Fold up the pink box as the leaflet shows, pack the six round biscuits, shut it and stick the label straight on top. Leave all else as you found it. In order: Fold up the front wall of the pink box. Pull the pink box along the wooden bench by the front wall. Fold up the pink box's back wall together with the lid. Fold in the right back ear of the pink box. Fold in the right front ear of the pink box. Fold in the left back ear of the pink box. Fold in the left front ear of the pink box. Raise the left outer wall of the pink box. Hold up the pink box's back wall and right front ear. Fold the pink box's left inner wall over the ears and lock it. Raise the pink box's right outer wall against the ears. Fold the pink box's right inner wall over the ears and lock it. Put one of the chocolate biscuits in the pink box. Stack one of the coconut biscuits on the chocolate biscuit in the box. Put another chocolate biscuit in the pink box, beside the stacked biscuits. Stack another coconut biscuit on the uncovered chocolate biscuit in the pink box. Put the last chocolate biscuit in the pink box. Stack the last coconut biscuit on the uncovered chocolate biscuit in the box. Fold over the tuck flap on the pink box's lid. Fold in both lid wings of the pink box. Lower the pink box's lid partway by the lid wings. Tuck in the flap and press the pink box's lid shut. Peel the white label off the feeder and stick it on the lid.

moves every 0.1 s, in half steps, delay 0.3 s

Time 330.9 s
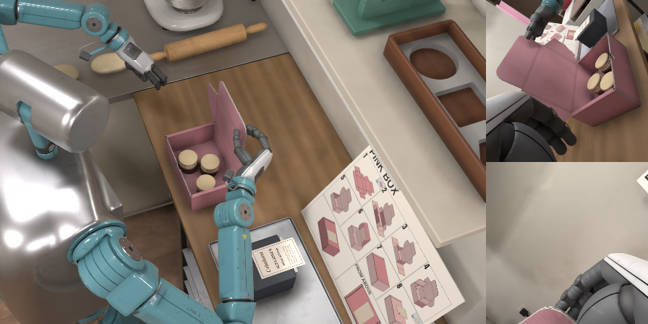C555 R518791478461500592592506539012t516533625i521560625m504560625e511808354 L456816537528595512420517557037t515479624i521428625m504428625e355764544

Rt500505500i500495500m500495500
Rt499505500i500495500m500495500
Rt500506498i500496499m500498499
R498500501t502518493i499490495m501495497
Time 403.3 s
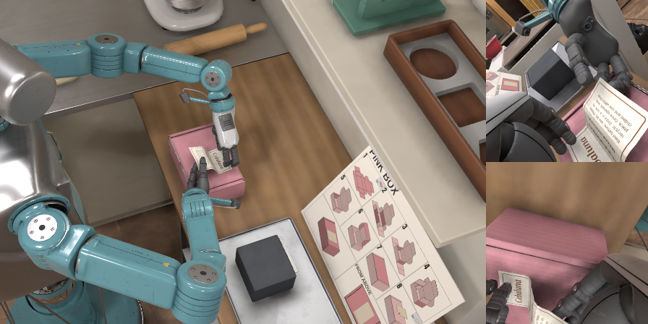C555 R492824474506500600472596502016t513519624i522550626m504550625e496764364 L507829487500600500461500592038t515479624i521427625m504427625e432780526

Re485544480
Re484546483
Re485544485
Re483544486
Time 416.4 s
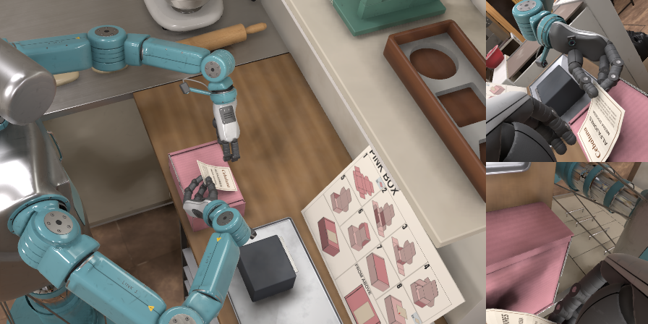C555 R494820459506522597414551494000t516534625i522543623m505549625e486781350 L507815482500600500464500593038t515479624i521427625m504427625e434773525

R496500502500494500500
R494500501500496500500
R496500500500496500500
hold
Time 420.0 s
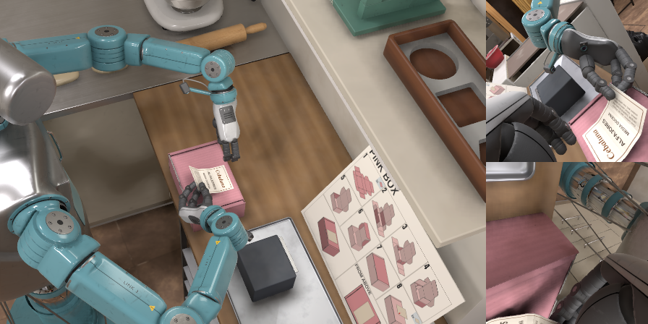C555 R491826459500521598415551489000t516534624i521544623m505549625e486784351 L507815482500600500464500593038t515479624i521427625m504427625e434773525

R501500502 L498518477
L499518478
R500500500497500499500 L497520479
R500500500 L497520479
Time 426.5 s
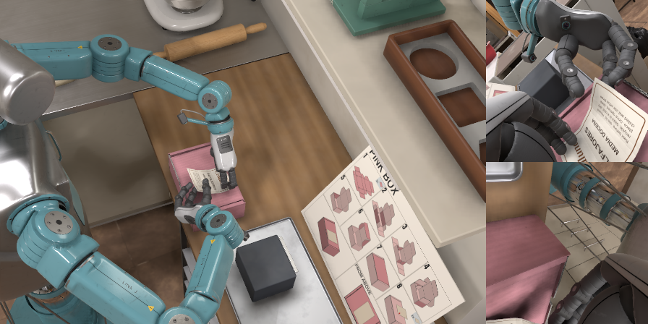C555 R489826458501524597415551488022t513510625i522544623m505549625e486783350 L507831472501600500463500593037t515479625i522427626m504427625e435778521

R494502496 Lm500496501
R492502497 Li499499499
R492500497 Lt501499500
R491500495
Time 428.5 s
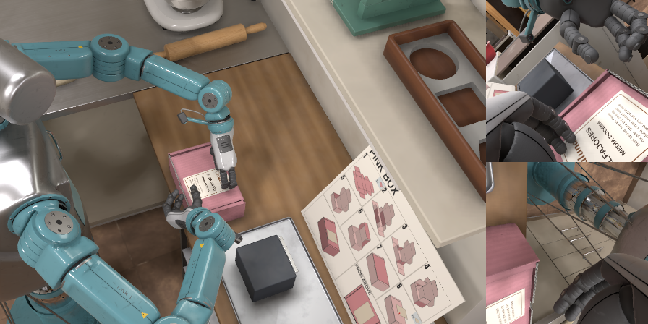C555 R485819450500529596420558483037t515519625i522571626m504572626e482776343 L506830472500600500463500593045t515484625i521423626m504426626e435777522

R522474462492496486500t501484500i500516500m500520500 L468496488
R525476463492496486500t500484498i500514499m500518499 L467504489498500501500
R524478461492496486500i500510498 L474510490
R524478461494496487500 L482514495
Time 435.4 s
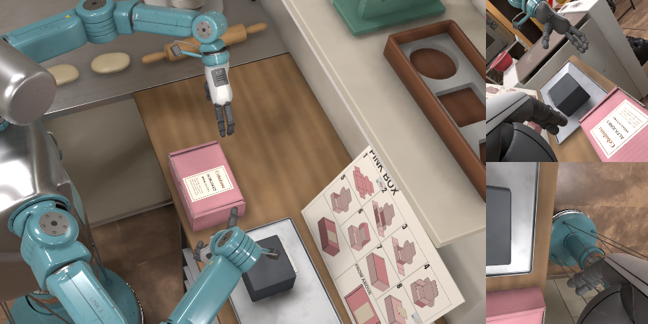C555 R505802418504545589447576464096t515487622i521607624m504607624e471763330 L502796495500600500463500593096t515512623i522394624m504394625e429760536

hold
hold
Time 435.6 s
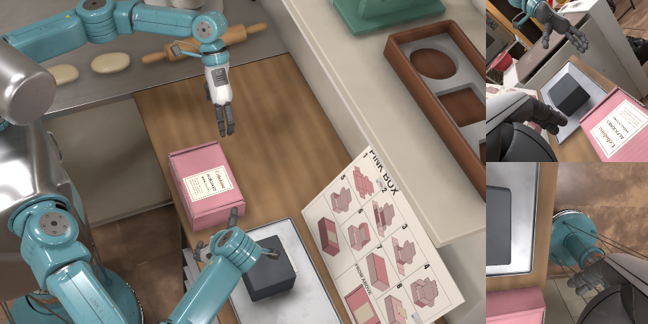C555 R505802418504545589447576464096t515487622i521607624m504607624e471763330 L502796495500600500463500593096t515512623i522394624m504394625e429760536

hold
hold
hold
hold
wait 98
done
